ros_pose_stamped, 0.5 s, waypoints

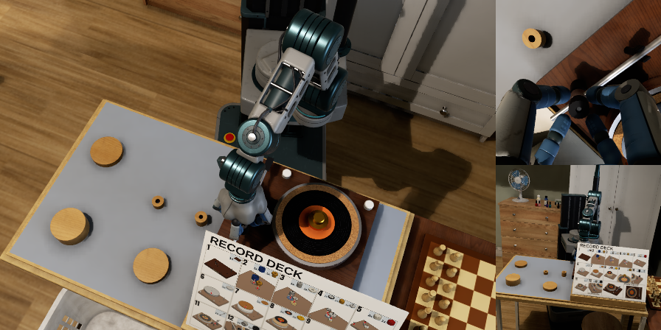R 510 -73 892, 0 0 -100, 22 97 0, 35, tips 0 -27 157, 27 0 157, 0 27 157, -28 0 157. Base. Camera 950 -46 2053, -45 -2 -89, -7 100 1
pose: {position: {x: 0.5103, y: -0.0735, z: 0.8924}, orientation: {x: -0.112, y: -0.994, z: -0.002, w: 0.000}}
gripper: {position: 0.0353}
thumb: {thumb_x: 0.0000, thumb_y: -0.0270, thumb_z: 0.1575}
index: {index_x: 0.0269, index_y: 0.0000, index_z: 0.1574}
middle: {middle_x: 0.0000, middle_y: 0.0273, middle_z: 0.1573}
ring: {ring_x: -0.0275, ring_y: 0.0000, ring_z: 0.1574}
base: {forward: 0.0000, left: 0.0000, turn_left: 0.000}

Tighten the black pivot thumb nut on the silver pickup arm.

pose: {position: {x: 0.5102, y: -0.0725, z: 0.8925}, orientation: {x: 0.183, y: -0.983, z: -0.004, w: 0.001}}
gripper: {position: 0.0354}
thumb: {thumb_x: 0.0000, thumb_y: -0.0269, thumb_z: 0.1575}
index: {index_x: 0.0266, index_y: 0.0000, index_z: 0.1573}
middle: {middle_x: 0.0000, middle_y: 0.0274, middle_z: 0.1574}
ring: {ring_x: -0.0272, ring_y: 0.0000, ring_z: 0.1574}
